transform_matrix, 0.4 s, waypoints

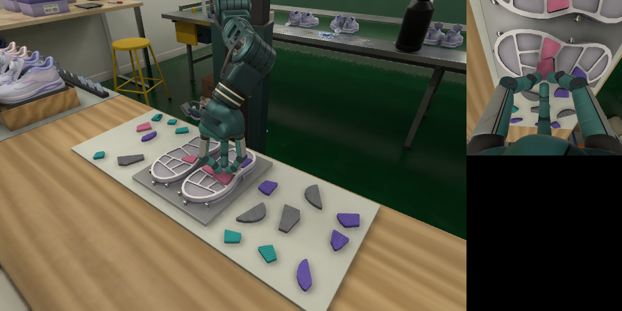R 577 241 899, 0 0 -100, -79 61 0, 9, tips 0 -13 152, 11 6 152, -11 6 152. Base. Camera 1033 469 1300, -74 -33 -59, -40 92 -1
matrix: -0.614 -0.790 0.004 0.577 -0.790 0.614 -0.001 0.241 -0.002 -0.004 -1.000 0.899; gripper: 0.009; thumb: 0.000 -0.013 0.152; index: 0.011 0.006 0.152; middle: -0.011 0.006 0.152
base: 0.000 0.000 0.000

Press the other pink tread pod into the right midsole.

matrix: -0.141 -0.990 0.002 0.575 -0.990 0.141 -0.001 0.238 0.001 -0.002 -1.000 0.900; gripper: 0.043; thumb: 0.000 -0.030 0.153; index: 0.026 0.015 0.152; middle: -0.026 0.015 0.152
